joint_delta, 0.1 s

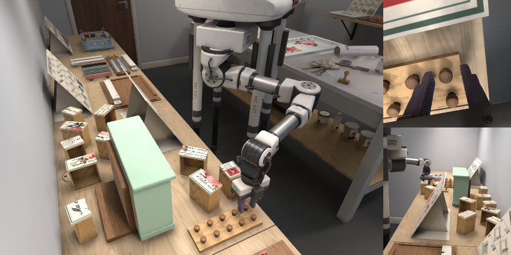R joints -92 88 96 108 93 84 108, 618 291 33, 0 0 -100, -82 57 0, 36. Torso joints 676. Base. Camera 1205 406 718, -73 -40 -55, -48 88 0

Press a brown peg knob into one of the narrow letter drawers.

R499500500500500500501500
